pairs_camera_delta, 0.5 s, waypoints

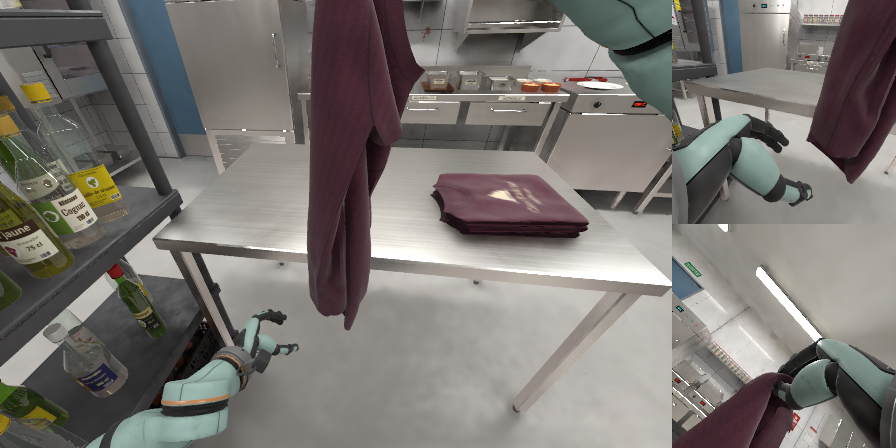R 19 -335 262, 14 -16 98, 4 -99 -16, 0, tips 13 37 102, 17 49 105, 5 48 105. L -95 207 524, 68 26 69, 48 55 -68, 53, tips 13 -6 105, 18 -72 105, 4 -72 105. Base. Head 8 25. Camera 491, -3 -80 -60

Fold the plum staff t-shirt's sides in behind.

R: position x=+0 y=+0 z=+0 rotation rx=+0.1 ry=+0.0 rz=+0.0 thumb thumb_x=+4 thumb_y=+26 thumb_z=-16 index index_x=+0 index_y=-22 index_z=-11 middle middle_x=-1 middle_y=-11 middle_z=-6 | L: position x=-53 y=-16 z=+3 rotation rx=+3.6 ry=-10.9 rz=-19.6 grip=+1 thumb thumb_x=+0 thumb_y=-1 thumb_z=+0 index index_x=+0 index_y=+0 index_z=+0 middle middle_x=+0 middle_y=+0 middle_z=+0 | base forward=+0 left=+0 turn_left=+0.0 | head pan=+0.1 tilt=+0.0
